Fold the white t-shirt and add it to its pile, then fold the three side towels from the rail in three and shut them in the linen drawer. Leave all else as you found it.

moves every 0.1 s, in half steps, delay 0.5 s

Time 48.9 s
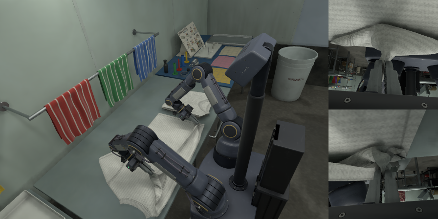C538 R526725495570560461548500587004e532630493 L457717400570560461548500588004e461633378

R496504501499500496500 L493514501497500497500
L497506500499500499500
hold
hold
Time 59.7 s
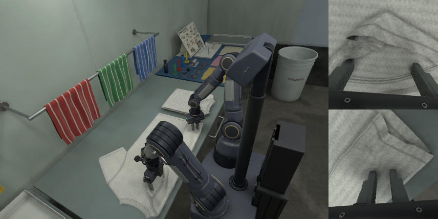C538 R521734491500600500594500534020e566612476 L459734400500600500548500588091e484613358

R491498523 L474500514
R491498523 L473500515
R490498524 L472498514
R490500521 L473498512
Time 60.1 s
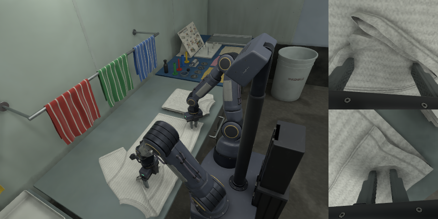C538 R519734496500600500594500534020e563613478 L453734403500600500548500588091e481615361

R490500521 L473498512
R491498523 L473500515
R494498523 L474500514
R494498523 L474498514
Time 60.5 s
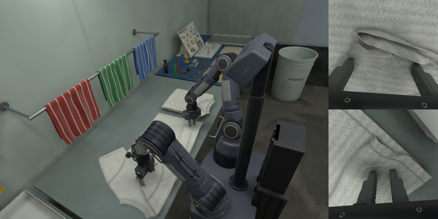C538 R517733501500600500594500534020e561614479 L448734406500600500548500588091e478617364

R494500523 L473498515
R493498524 L473500515
R491496523 L472498514
R490494521 L472496514
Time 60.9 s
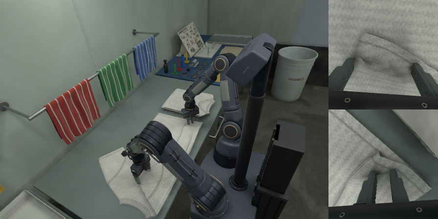C538 R515733506500600500594500534020e559615481 L442734409500600500548500588091e475619366

R490488518 L473488515
R491478517 L473478515
R491466517 L472466514
R491460514 L472458514
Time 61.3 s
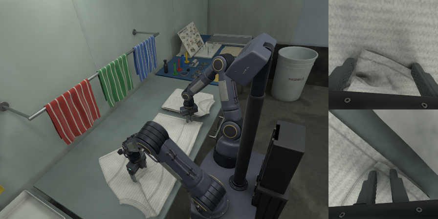C538 R513733511500600500594500534020e557616483 L436734413500600500548500588091e472621369

R489460511 L476458512
R489464508 L480464511
R493472504 L486474508
R497482503 L493484504
